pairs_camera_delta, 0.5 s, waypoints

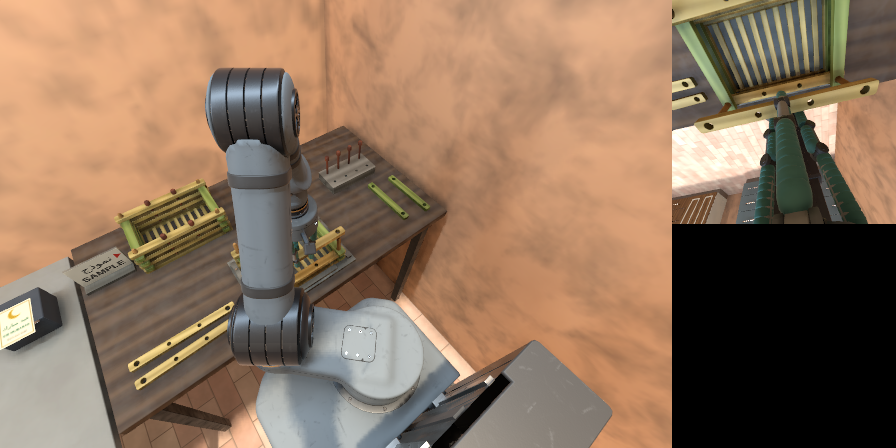R -92 83 817, -1 60 80, 40 -73 55, 35. Base. Camera 859, 0 -59 -81

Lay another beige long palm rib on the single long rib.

position x=+5 y=+19 z=+17 rotation rx=+0.1 ry=+0.1 rz=-0.1 grip=-35 | base forward=+0 left=+0 turn_left=+0.0
